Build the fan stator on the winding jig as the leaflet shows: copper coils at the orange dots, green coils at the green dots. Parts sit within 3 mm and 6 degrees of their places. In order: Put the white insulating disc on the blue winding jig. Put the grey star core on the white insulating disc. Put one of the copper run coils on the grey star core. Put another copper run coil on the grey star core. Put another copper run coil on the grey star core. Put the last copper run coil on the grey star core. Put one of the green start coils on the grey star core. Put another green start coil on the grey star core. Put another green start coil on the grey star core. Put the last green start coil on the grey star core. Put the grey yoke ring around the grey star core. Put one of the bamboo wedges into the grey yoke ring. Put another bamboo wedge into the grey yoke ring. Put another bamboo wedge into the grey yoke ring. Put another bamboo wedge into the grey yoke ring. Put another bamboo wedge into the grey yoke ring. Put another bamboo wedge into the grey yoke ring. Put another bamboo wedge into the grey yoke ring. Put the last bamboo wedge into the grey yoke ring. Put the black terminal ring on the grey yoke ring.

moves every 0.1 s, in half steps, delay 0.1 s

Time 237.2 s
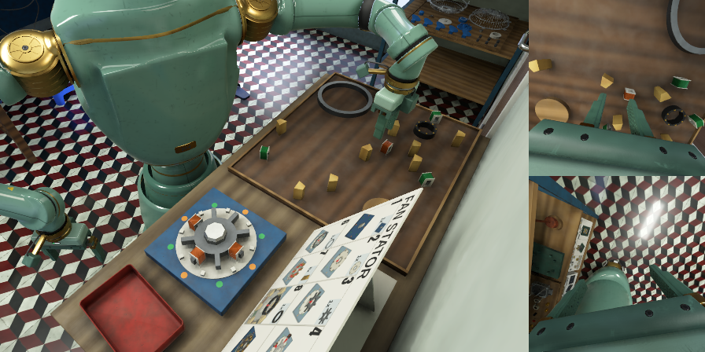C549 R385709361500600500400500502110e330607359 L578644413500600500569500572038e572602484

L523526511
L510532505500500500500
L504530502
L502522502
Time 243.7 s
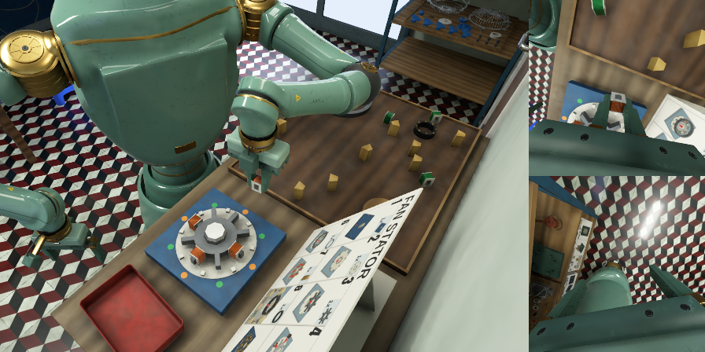C549 R385709361500600500400500502110e330607359 L498645368501600501585500447023e551610410

L477536487500510502500
L488540493500504500500
L496536496
L496528496
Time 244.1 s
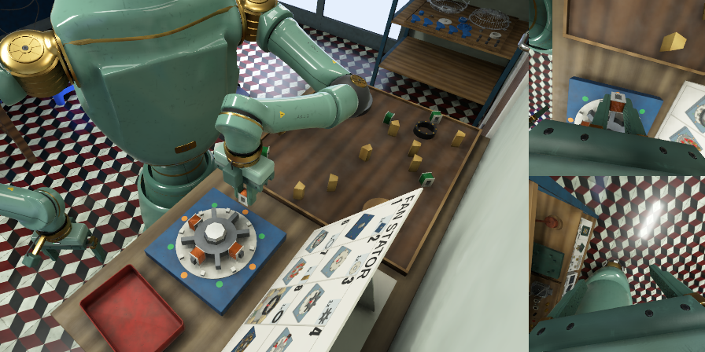C549 R385709361500600500400500502110e330607359 L493653366500600501581500441023e548618409

L492518496
L492510494
L494506494
L496504496
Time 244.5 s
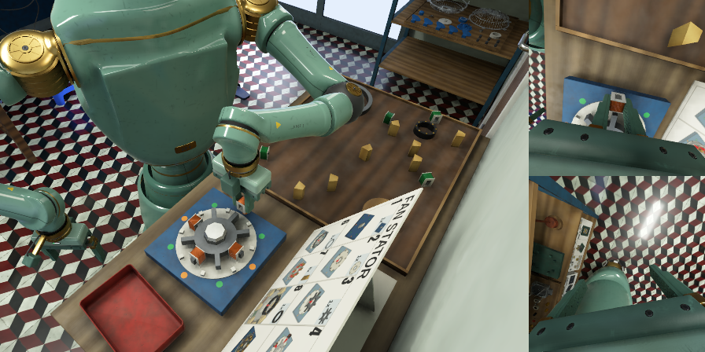C549 R385709361500600500400500502110e330607359 L492656364500600501581500441023e546620408

hold
hold
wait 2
L500498500
L500498498
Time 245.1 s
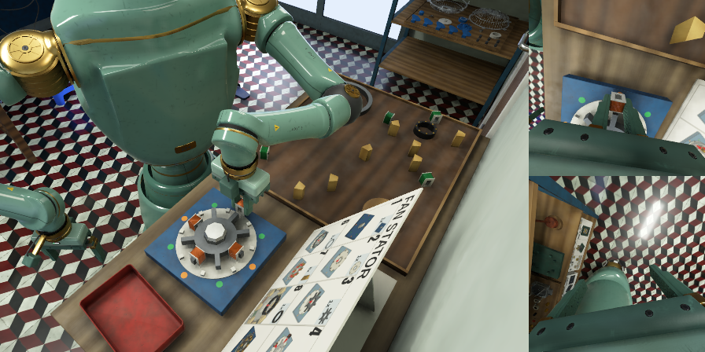C549 R385709361500600500400500502110e330607359 L492657364500600501581500441023e545621408

L498500496
L498500496
L498500496
L498500496
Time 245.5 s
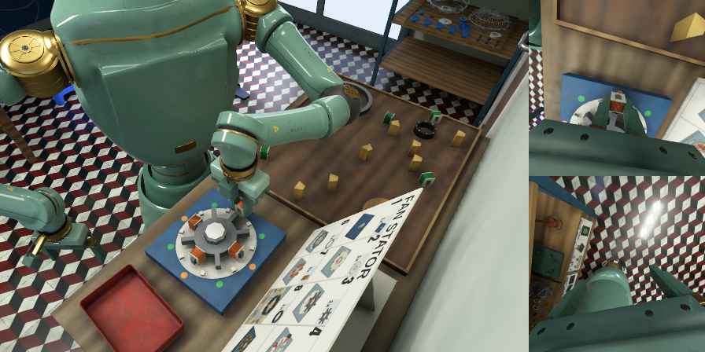C549 R385709361500600500400500502110e330607359 L491657363500600501581500441023e545621408

L498500496
L498500498
L498500498
hold
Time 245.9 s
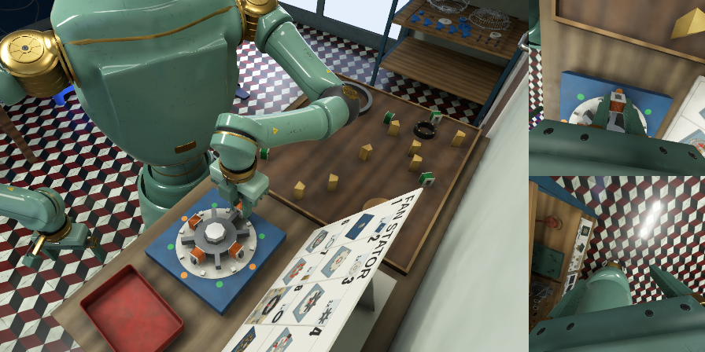C549 R385709361500600500400500502110e330607359 L491657362500600501581500441023e544621407

L500498498
hold
hold
L498498500
hold
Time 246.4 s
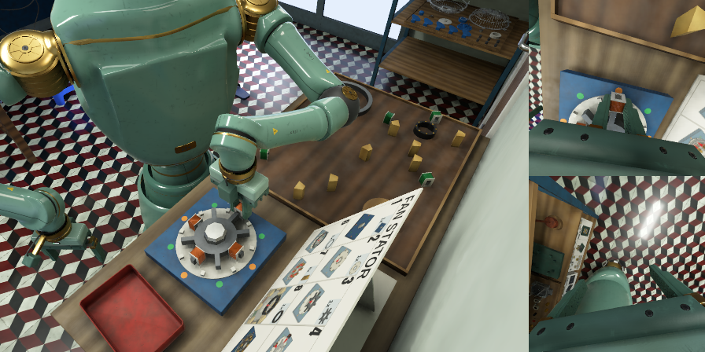C549 R385709361500600500400500502110e330607359 L491657362500600501581500441023e544621407

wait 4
L500500500
hold
hold
hold
L498500502
hold
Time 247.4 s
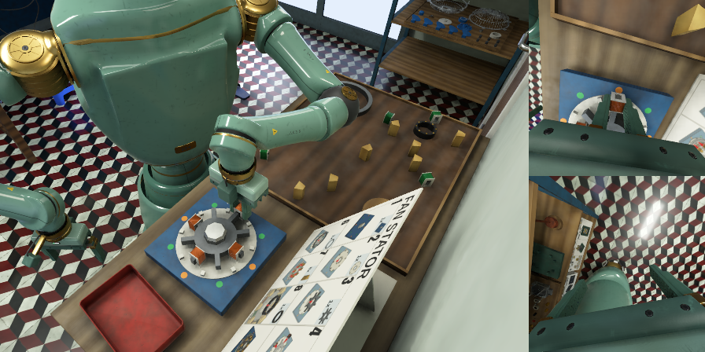C549 R385709361500600500400500502110e330607359 L491657361500600501581500441023e544621407

hold
L500500502
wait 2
L498502502
hold
L498502500
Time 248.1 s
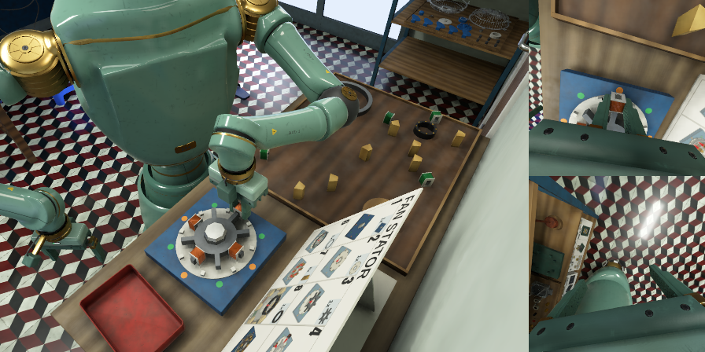C549 R385709361500600500400500502110e330607359 L491657361501600501581500441023e544621407

L498502498
hold
L498500498
L498500498
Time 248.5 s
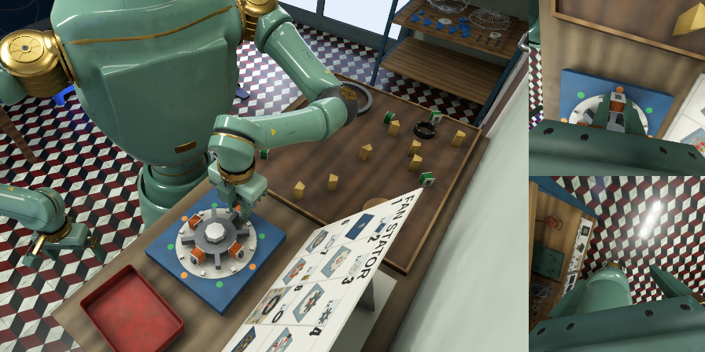C549 R385709361500600500400500502110e330607359 L490657361500600501581500441023e543621407

L496502498
L496502498
L496502496
L496500494
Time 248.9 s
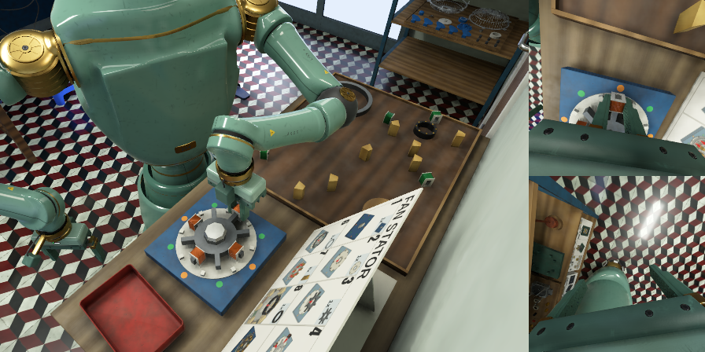C549 R385709361500600500400500502110e330607359 L490657360501600501581500441023e542621406

L494500494
L492500494
L492500494
L492500492
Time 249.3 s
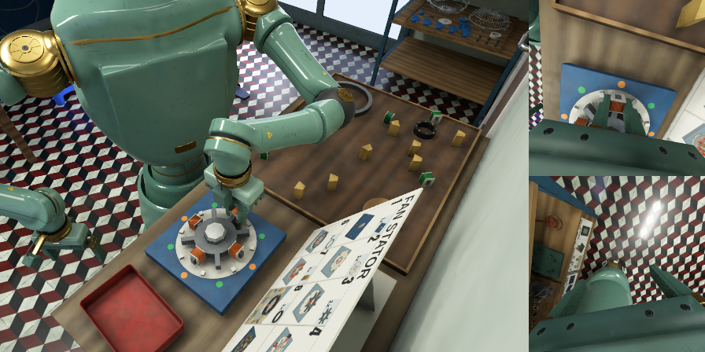C549 R385709361500600500400500502110e330607359 L489657359501600501581500441023e541621405

L494500492
L494500492
L496500494
L496500496
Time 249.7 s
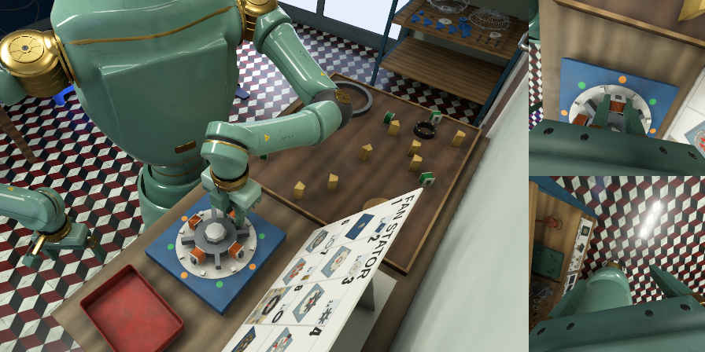C549 R385709361500600500400500502110e330607359 L487657357500600501581500441023e539621404

L496500496
hold
L498502498
hold
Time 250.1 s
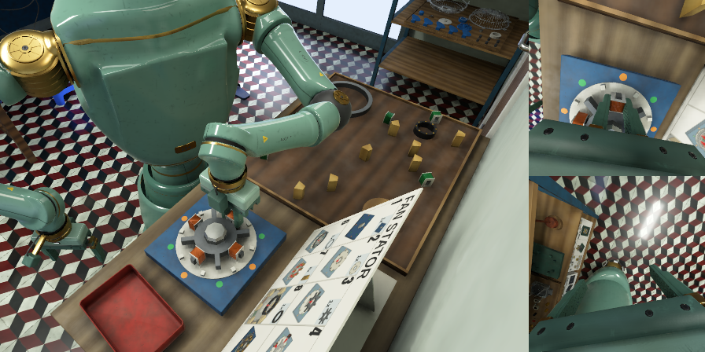C549 R385709361500600500400500502110e330607359 L487657356500600501581500441023e539621403

hold
hold
L500500500
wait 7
L500500500500500500514
L500500500500500500509
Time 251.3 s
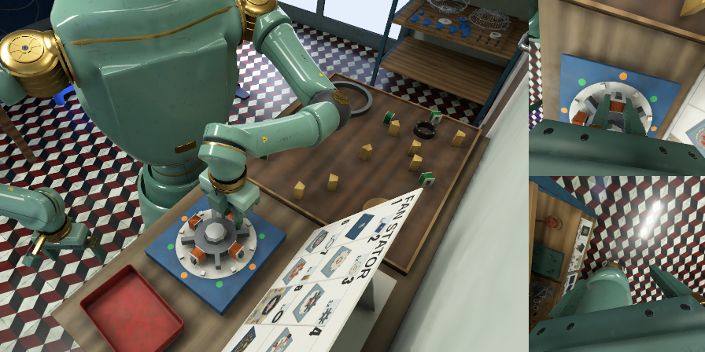C549 R385709361500600500400500502110e330607359 L487657356500600501581500441024e539621403

hold
L500498502
hold
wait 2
L500496502
